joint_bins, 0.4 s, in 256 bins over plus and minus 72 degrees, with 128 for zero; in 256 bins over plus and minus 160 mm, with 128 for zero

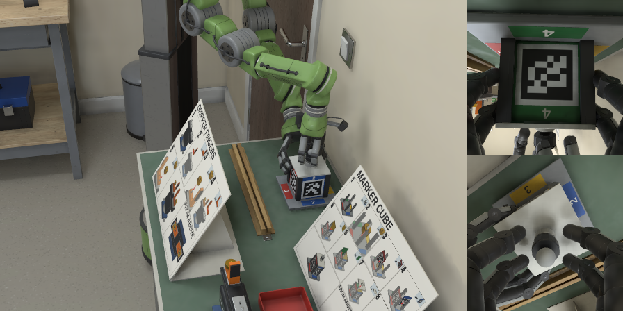R joints 29 -3 68 38 134 128 -165, 486 -428 933, 0 0 -100, -1 -100 0, 38, tips 18 -27 146, 18 27 147, -18 27 146, -18 -27 146. L joints -55 25 9 44 20 -22 -100, 466 -396 869, 42 -75 -50, 87 49 0, 91, tips 18 55 148, 18 -52 147, -18 -48 147, -18 50 147. Torso joints 776. Base. Camera 697 -1882 2025, -23 76 -60, 95 30 2

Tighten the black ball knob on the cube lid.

128 128 128 128 128 128 128 38 128 136 128 128 119 128 128 119 128 128 137 128 128 128 128 128 128 128 128 153 128 128 128 128 129 129 128 128 128 128 128 128 128 128 128 128
